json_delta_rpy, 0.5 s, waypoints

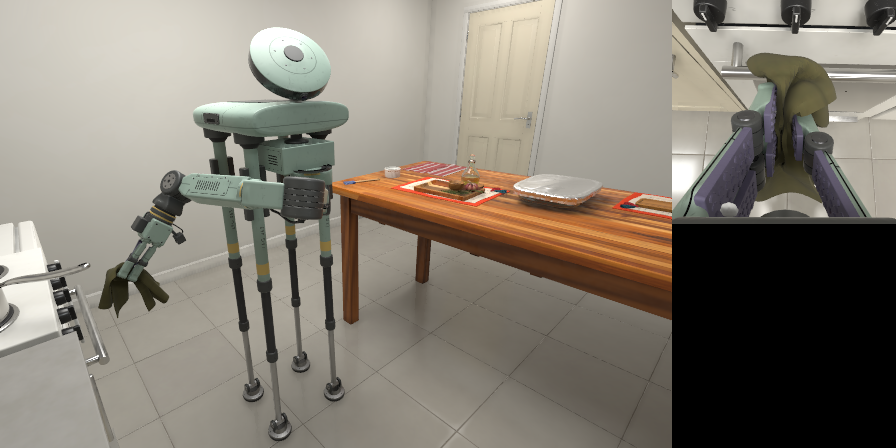R 172 -544 923, 1 -65 -76, -100 -2 0, 10. Camera 1134 -665 1339, -72 60 -35, 65 76 -3

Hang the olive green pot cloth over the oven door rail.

{"arm": {"position": {"x": -62.0, "y": -64.4, "z": -24.9}, "rotation": {"roll": 0.3, "pitch": 0.0, "yaw": -0.7}, "grip": 0.05}}
